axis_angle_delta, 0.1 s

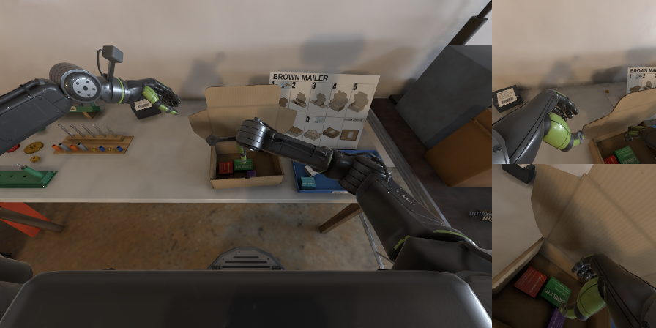R 489 14 809, 0 1 -100, 100 9 0, 63, tips 15 8 124, 21 86 126, 4 86 125, -12 86 122, -28 88 109. L 549 229 969, 5 -64 -77, -100 -8 0, 33, tips 15 -23 124, 21 -70 126, 4 -70 125, -12 -70 122, -28 -72 109. Base. Head 0 55. Camera 95 2 1300, 57 0 -82, 0 -100 0

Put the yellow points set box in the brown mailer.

right position: -0.4 -2.6 2.9; rotation: -0.01 0.01 1.00 5.1; gripper: 6.3; thumb: 0.0 0.0 0.0; index: 0.0 0.0 0.0; middle: 0.0 0.0 0.0; ring: 0.0 0.0 0.0; little: 0.0 0.0 0.0
left position: 0.0 0.0 0.0; rotation: 0.97 -0.07 0.22 0.1; gripper: 3.2; thumb: 0.1 0.0 -0.1; ring: 0.0 0.0 0.0; little: 0.0 0.0 0.0
base: 0.0 0.0 0.0
head: -0.1 0.0
